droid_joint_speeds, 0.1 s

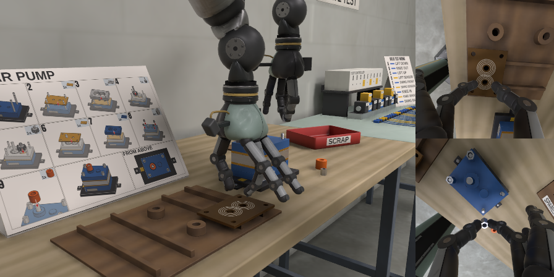R joints 99 13 -123 112 -58 -3 -135, 414 -51 153, 0 -1 -100, 78 -63 1, 7, tips 0 -14 144, 23 80 144, 0 11 146, -23 79 145. L joints 80 47 -123 122 -58 -26 -22, 343 229 66, 0 0 -100, 100 -1 0, 23, tips 0 21 145, 23 -103 129, 0 -20 146, -23 -103 129. Torso joints 924. Base. Camera -32 737 287, 65 -73 -21, -75 -66 -1

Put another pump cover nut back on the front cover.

[0.04, -0.08, -0.07, -0.07, 0.10, 0.09, -0.80, 1.00, 0.000, 0.000, 0.000, 0.000, 0.000, 0.000, 0.000, 0.000, 0.000, 0.000, 0.000, 0.000, 0.00, 0.00, 0.00, 0.00, 0.00, 0.00, 0.00, 0.82, 0.000, 0.000, 0.000, 0.000, 0.000, 0.000, 0.000, 0.000, 0.000, 0.000, 0.000, 0.000, 0.000, 0.000, 0.000, 0.00]
